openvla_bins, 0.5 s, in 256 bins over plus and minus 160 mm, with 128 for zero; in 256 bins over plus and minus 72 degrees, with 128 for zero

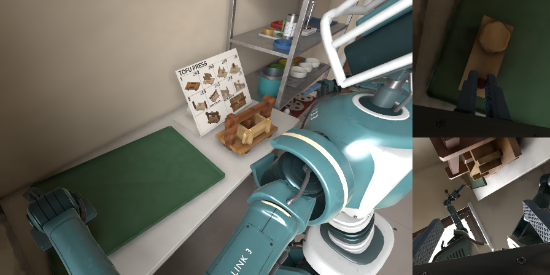R 433 -142 923, -85 51 -16, 32 71 63, 110. L -332 238 545, -31 53 79, 68 -46 58, 12. Base. Camera 1448, 3 -76 -64

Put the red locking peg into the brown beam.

128 128 128 128 128 128 255 129 107 111 128 128 128 0 128 128 128
